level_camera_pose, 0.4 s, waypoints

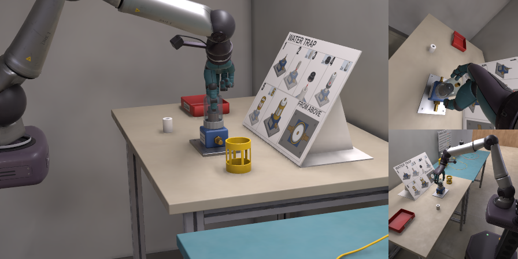R 36 372 1627, -1 100 0, 1 0 100, 61, tips 15 9 124, 24 84 125, 6 84 125, -10 40 66, -21 39 59. Base. Camera 494, -1 26 96, 100 3 0
R509593657499600500501500600061t500500500i500500500m500500500r500500500l500500500 B500500500

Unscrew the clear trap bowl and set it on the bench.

R509593657500600500569500572061r500500499
